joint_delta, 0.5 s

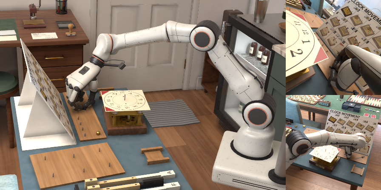R joints 3 38 73 25 68 -103, 758 106 5, 2 5 -100, 48 88 5, 1, tips 25 49 153, 26 81 156, 9 62 102, -14 57 91, -30 56 82. Torso joints 345. Base. Camera 71 1614 913, 25 -86 -45, -95 -31 7

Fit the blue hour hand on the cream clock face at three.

R500494494492510506499t500502500i500498500m500500492r500500494l500502494
